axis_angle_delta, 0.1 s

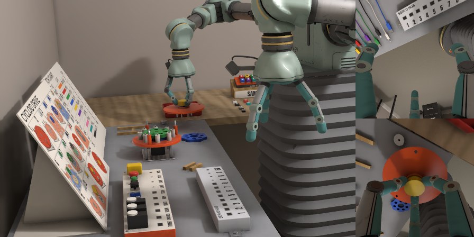R 385 -361 92, -1 0 -100, -98 20 0, 33, tips 0 -25 146, 21 12 146, -21 12 146. L 379 508 210, 0 0 -100, 0 -100 0, 142, tips 0 82 147, 71 -41 147, -71 -41 147. Base. Camera 781 1525 494, -19 -95 -23, -98 21 -6

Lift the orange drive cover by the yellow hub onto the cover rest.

right position: -0.1 0.0 -3.5; rotation: 0.63 -0.77 0.02 0.2; gripper: 1.8; thumb: 0.0 1.1 -0.4; index: -1.4 -0.6 -0.6; middle: 1.5 -1.0 -0.7
left position: 0.0 0.0 0.0; rotation: -0.32 0.93 -0.18 0.1
base: 0.0 0.0 0.0
